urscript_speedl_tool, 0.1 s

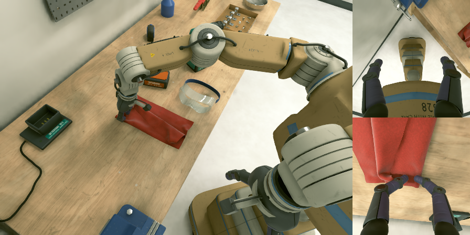R -136 692 476, -16 98 11, -41 4 -91, 12, tips 0 -15 146, 0 14 146. L 173 432 84, 0 100 0, -27 0 96, 126, tips 0 75 146, 0 -74 147. Camera 709, 7 82 56, 100 -9 0

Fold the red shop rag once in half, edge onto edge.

speedl(in_tool([0.007, -0.019, 0.004, 0.00, 0.00, 0.00]), a=5) # right
rq_move(222) # right
set_thumb([0.000, -0.028, -0.001]) # right
set_index([0.000, 0.031, -0.002]) # right
speedl(in_tool([0.000, 0.000, 0.000, 0.00, 0.00, 0.00]), a=5) # left
rq_move(0) # left
set_thumb([0.000, 0.000, 0.000]) # left
set_index([0.000, 0.000, 0.000]) # left
